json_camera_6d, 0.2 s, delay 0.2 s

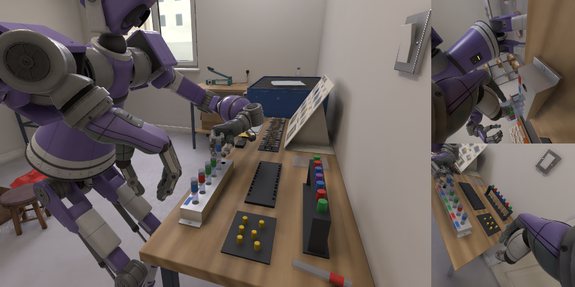R -106 70 386, 2 93 37, 98 -9 17, 19, tips 15 30 125, 21 64 125, 4 64 125, -12 64 122. L 9 31 734, -14 65 -75, 99 3 -15, 5, tips 15 -32 124, 16 -59 126, 7 -44 64, -10 -43 57. Base. Camera 1190, -2 -93 -37
{"right": {"position": [-0.106, 0.070, 0.386], "rotation": [-0.190, -0.360, 0.914, 0.981, -0.092, 0.168], "gripper": 0.019, "thumb": [0.015, 0.030, 0.125], "index": [0.021, 0.064, 0.125], "middle": [0.004, 0.064, 0.125], "ring": [-0.012, 0.064, 0.122]}, "left": {"position": [0.009, 0.031, 0.734], "rotation": [0.075, 0.760, 0.645, 0.987, 0.033, -0.154], "gripper": 0.005, "thumb": [0.015, -0.032, 0.124], "index": [0.016, -0.059, 0.126], "middle": [0.007, -0.044, 0.064], "ring": [-0.010, -0.043, 0.057]}, "base": [0.000, 0.000, 0.000]}

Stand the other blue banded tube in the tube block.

{"right": {"position": [-0.106, 0.070, 0.386], "rotation": [-0.190, -0.359, 0.914, 0.981, -0.092, 0.168], "gripper": 0.019, "thumb": [0.015, 0.029, 0.125], "index": [0.021, 0.064, 0.125], "middle": [0.004, 0.064, 0.125], "ring": [-0.012, 0.064, 0.122]}, "left": {"position": [0.009, 0.039, 0.738], "rotation": [0.074, 0.760, 0.646, 0.988, 0.034, -0.154], "gripper": 0.000, "thumb": [0.016, -0.038, 0.122], "index": [0.017, -0.052, 0.124], "middle": [0.007, -0.044, 0.064], "ring": [-0.010, -0.043, 0.057]}, "base": [0.000, 0.000, 0.000]}
